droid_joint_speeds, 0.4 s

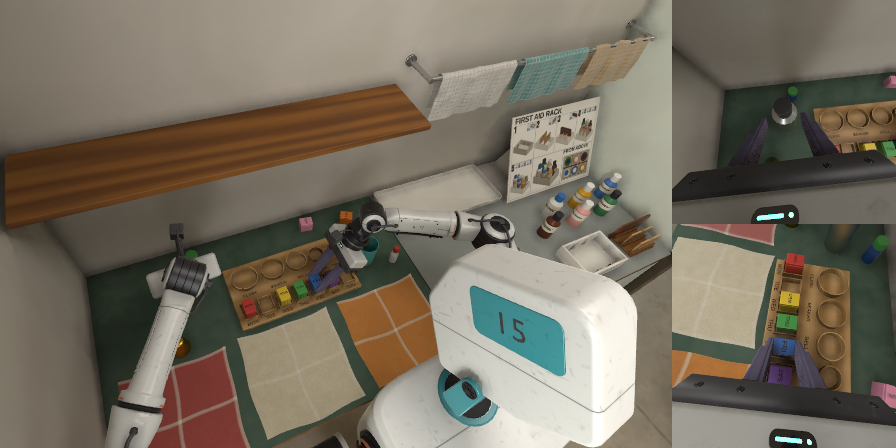R joints 90 24 -89 85 -76 64 -29, 507 36 810, 2 50 -87, 100 -4 0, 37. L joints 116 64 -98 100 -97 74 38, 584 350 953, 57 0 -82, 0 -100 0, 61. Torso joints 206. Base. Camera 39 354 1792, 50 -37 -79, -47 -88 12

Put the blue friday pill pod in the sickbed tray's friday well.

[-0.01, 0.00, 0.00, 0.00, -0.01, -0.01, -0.01, 0.59, 0.00, 0.00, 0.00, 0.00, 0.00, 0.00, 0.00, 0.52, 0.000, 0.000, 0.000, 0.000]
